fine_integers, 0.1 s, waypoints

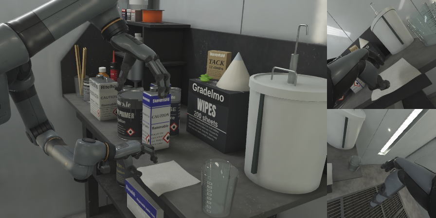R 595 38 401, 0 0 -100, 100 0 0, 96, tips 17 -13 122, 29 106 124, 6 107 125, -18 107 121. L 531 279 66, 43 44 -79, -56 -56 -62, 51, tips 17 -12 124, 27 -79 125, 6 -79 124, -13 -40 67. Camera 857 -715 598, -25 92 -30, 96 27 3
59498,3761,40109,-22195,-22220,13,9600,1683,-1268,12194,2906,10595,12350,560,10699,12462,-1797,10678,12109,53129,27902,6571,-23164,9572,-3259,5083,1718,-1181,12363,2650,-7935,12467,560,-7893,12446,-1307,-3996,6713

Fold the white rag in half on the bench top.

59512,3759,40118,-22204,-22214,7,9600,1682,-1267,12195,2905,10594,12350,560,10697,12462,-1797,10676,12109,52200,27020,5581,-21851,8994,-3890,3976,1715,-2158,12352,2630,-7313,12452,560,-7315,12408,-1307,-3996,6513
